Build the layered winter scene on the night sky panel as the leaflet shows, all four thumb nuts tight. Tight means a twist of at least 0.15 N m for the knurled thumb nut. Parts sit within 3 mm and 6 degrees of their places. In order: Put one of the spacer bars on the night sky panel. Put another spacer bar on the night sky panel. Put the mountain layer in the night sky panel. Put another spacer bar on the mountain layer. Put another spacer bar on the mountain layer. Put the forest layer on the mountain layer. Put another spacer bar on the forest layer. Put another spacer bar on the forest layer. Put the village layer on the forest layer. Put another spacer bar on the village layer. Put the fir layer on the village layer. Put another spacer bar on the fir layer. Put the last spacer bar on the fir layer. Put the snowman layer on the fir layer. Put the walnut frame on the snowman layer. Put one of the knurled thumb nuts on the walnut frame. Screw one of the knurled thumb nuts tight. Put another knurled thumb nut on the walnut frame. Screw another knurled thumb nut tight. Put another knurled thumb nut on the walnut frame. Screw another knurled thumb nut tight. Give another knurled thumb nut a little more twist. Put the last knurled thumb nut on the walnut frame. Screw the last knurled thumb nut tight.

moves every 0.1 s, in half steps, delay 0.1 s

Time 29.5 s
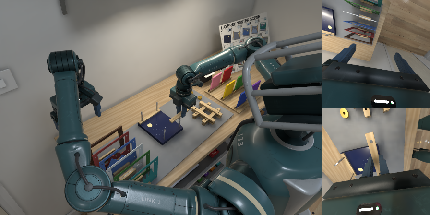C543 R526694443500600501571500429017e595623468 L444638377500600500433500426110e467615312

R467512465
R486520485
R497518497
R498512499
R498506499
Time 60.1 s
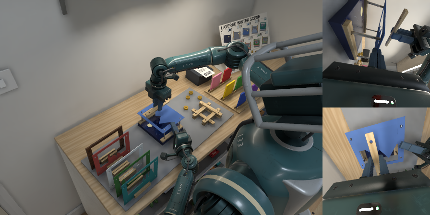C543 R501688447500600500571500429017e575623458 L518699436472500596499400500001e509707312

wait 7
L500502500
L500504500
L500506500
L500508500
L500508500
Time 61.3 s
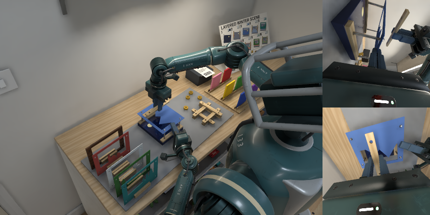C543 R501688447500600500571500429017e575623458 L518700436472500596500400500001e509707312

L500508500
L500506500
hold
hold
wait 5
L500500500500500500540
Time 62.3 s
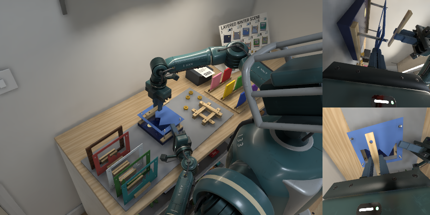C543 R501688447500600500571500429017e575623458 L518702436472500596500400500001e510708312

L500500500500500500540
L500500500500500502540
L500500500500500502540
L500502498500500500540
L500500498500500500535
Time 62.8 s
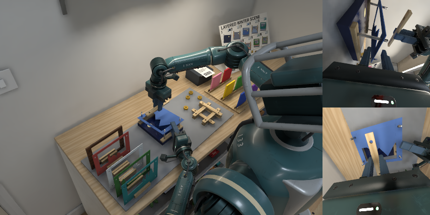C543 R501688447500600500571500429017e575623458 L518702436472499596500400499034e510708312

L500500500
hold
hold
hold
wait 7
R499502488
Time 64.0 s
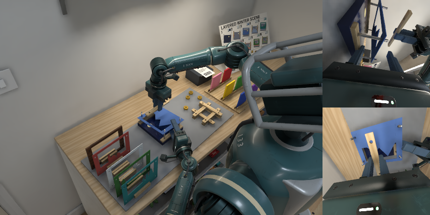C543 R501688447500600500571500429017e575623458 L518702436472499596500400499064e510708312

R498504476
R499508461
R500510451
R499514445
R498520443
